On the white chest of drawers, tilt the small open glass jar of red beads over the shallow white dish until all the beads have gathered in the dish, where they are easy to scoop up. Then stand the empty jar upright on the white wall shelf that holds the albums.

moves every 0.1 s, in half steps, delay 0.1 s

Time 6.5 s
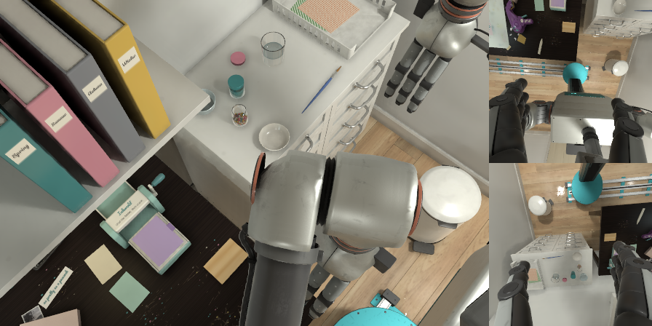C566 R570667368500600500431500428126t500425645i523574647m500574647r477574647e647642359 L522655286500600500569500572126t500576645i523426647m500426647r477426647e494638219

hold
B500498495
B500492482
B500484465
B501477450
B502472440
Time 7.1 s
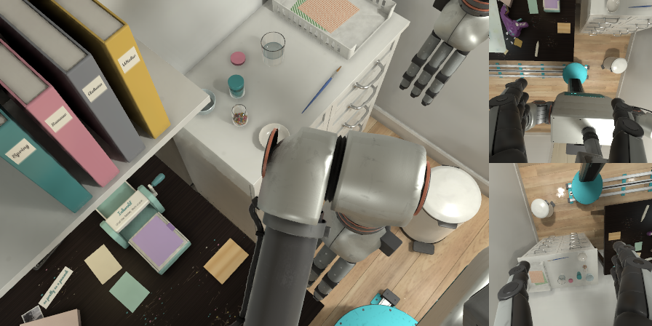C566 R585667373500600500424501435126t500425645i523574647m500574647r477574647e662641358 L529655296501600501576499565126t500576645i523426647m500426647r477426647e495638234

B503471437
B504472439
B504476446
B505482457
B504489473
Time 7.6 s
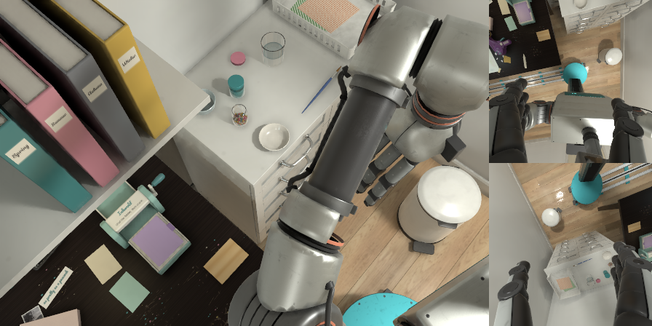C566 R624668386499600500412499453126t500425645i523574647m500574647r477574647e693642353 L552655323500600500588500547126t500576645i523426647m500426647r477426647e503638268

hold
hold
hold
hold
hold
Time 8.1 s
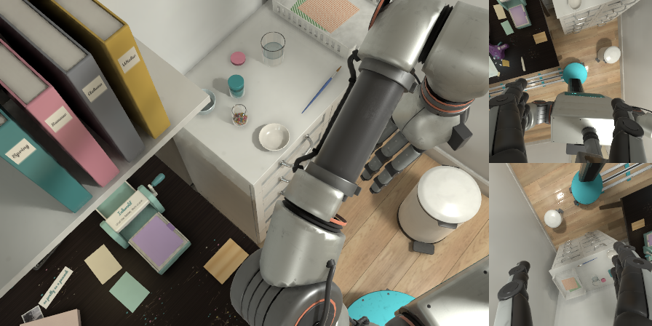C566 R624667385500600500411500454126t500425645i523574647m500574647r477574647e695641352 L552655324500600500589499546126t500576645i523426647m500426647r477426647e504638270

hold
hold
hold
hold
hold
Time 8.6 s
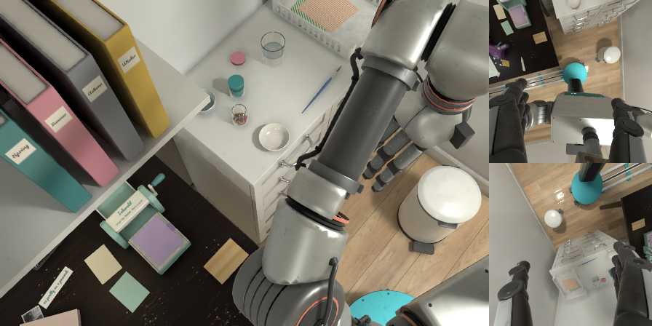C566 R625668386500600500411500455126t500425645i523574647m500574647r477574647e695642353 L553655324500600500589500546126t500576645i523426647m500426647r477426647e504638270

L495512507t500497500i500503500m500503500r500503500
L491526521t500491500i500509500m500509500r500509500
L483546536t500488500i500512500m500512500r500512500
L475564550t500489500i500511500m500511500r500511500
L469574556t500492500i500504500m500504500r500504500e473522522
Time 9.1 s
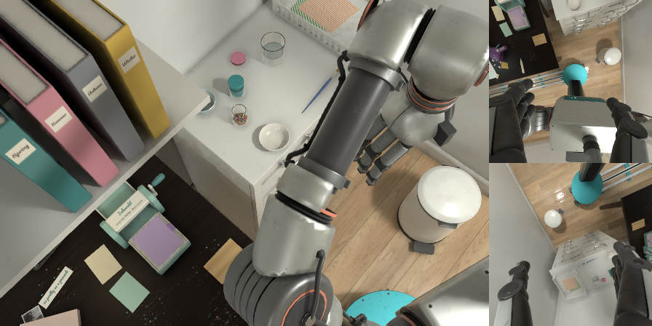C566 R625667386500600500411500455126t500425645i523574647m500574647r477574647e695642353 L550665332500600500589500546108t500564645i523438647m500438647r477438647e500642274

L470576557503498501500t500495500i500504500m500504500r500504500
L472576557506496503500t500500501
L472576557509496504500t500504500i500501500m500501500r500501500
L473576558510494506500t500498499i500501500m500501500r500501500
L471576559513494507500t500493500i500504500m500504500r500504500e486518517
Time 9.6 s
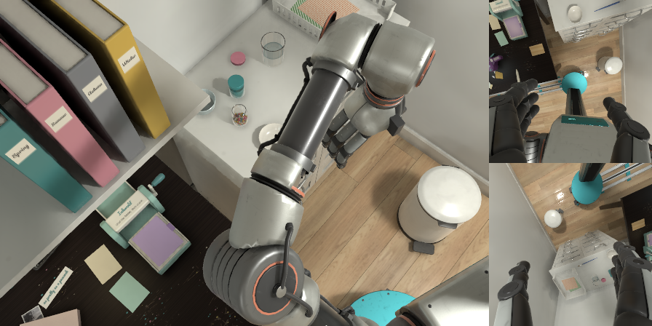C566 R625667386500600500411500455126t500425645i523574647m500574647r477574647e695641353 L541687348497600505587500549104t500563646i523441647m500441647r477441647e493649281

L471578559515494507500t500483501i500509501m500509501r500509501e487516514
L473576556516494509500t500499500i500501500m500500499r500500499e488518516
L473576556518492508500t500503499i500497500m500497500r500497500e492518518
L473576558519492510500e495516521
L474576560520492512500m500498500r500498500e498514526
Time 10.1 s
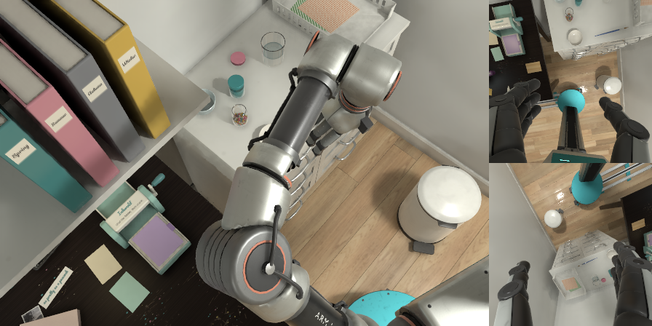C566 R625667386500600500411500455126t500425645i523574647m500574647r477574647e695642352 L533709364488598519584500554097t500558646i523443647m500443647r477443647e491654287

L474576560520492512500e502514529
L475576559518492513500e506514531
L475576559518492513500e510514535
L473576558521492514500
L473578558522490515500
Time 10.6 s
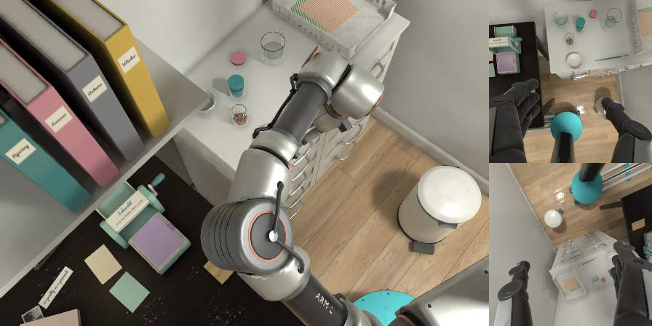C566 R625667386500600500411500455126t500425645i523574647m500574647r477574647e695641352 L525730381474591533580500560099t500559645i523442647m500442647r477442647e492658297

L473578558522490515500
L473576558523490517500e523528554
L473576558522490520500e521538559
L471578559522490520500e518552563
L470578557522490520500e518560563
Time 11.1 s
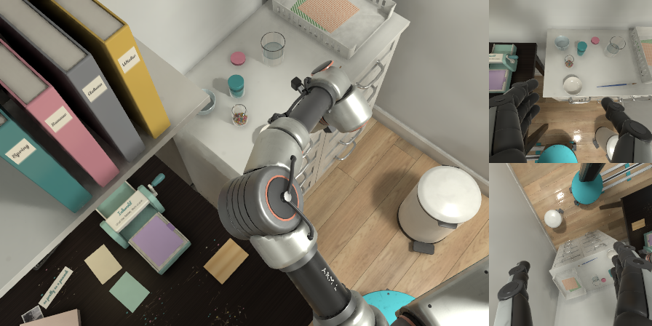C566 R625667386500600500411500455126t500425645i523574647m500574647r477574647e695642352 L517752398457577547574500568099t500559645i523442647m500442647r477442647e498668312

L469578556523490522500e518568563
L466580555524488523500e521576564
L465580553524488523500e522588561
L464580551525488525500e523596556
L462578548525488525500
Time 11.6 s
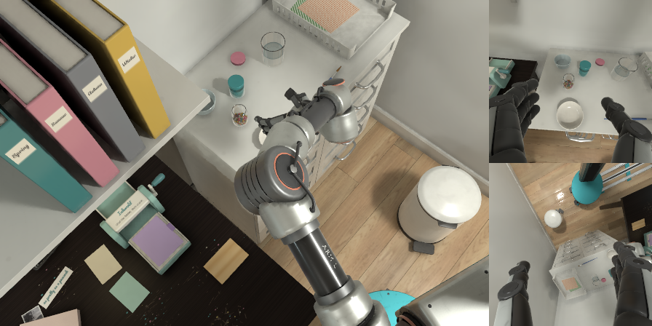C566 R625667386500600500411500455126t500425645i523574647m500574647r477574647e695641352 L506774413437555555566501575099t500559645i523442647m500442647r477442647e503691329

L463572541521488522500
L465560533515490519500
L476540522508494511500
L484524513505496504500
L491510505
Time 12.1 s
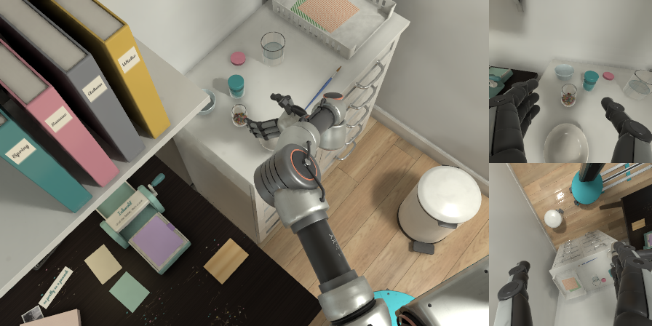C566 R625668386500600500411500455126t500425645i523574647m500574647r477574647e695641353 L498789421427540555560500580099t500559645i523442647m500442647r477442647e510708337

hold
hold
L500500500
L498502501t500496500i500501500m500502500r500502500
L493512504t500493500i500504500m500504500r500504500
L486524508t500494500m500504500r500504500
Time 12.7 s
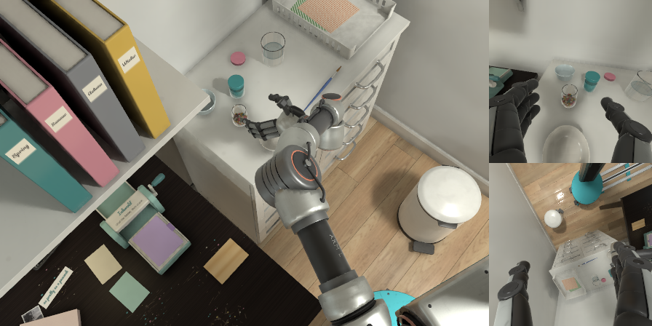C566 R625667386500600500411500455126t500425645i523574647m500574647r477574647e695641353 L497790421426540555560500580094t500556645i523444647m500444647r477444647e510709337

L478536514t500497500i500504500m500505500r500505500
L470546521i500504500m500505500r500505500
L468550520499500498500t500499500i500504500m500505500r500505500
L468548520t500498500i500504500m500505500r500505500
L469542519t500497500i500504500m500505500r500505500
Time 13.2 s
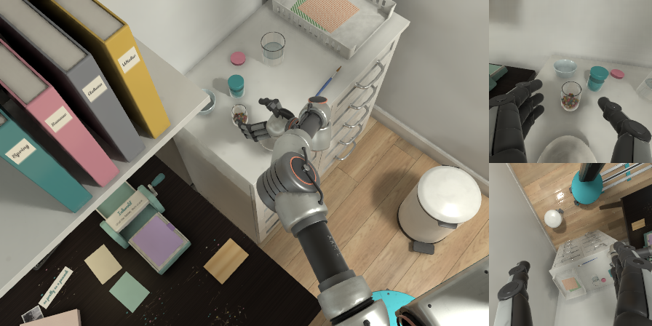C566 R625668386500600500411500455126t500425645i523574647m500574647r477574647e695641353 L489802427426541554559500580084t500553645i523449647m500451647r477451647e511721338

L471538518t500497500i500504500m500505500r500505500
L473534517t500496500i500504500m500505500r500505500
L477530517t500496500i500504500m500505500r500505500
L479524516t500496500i500504500m500505500r500505500
L482520512t500496500i500504500m500505500r500505500
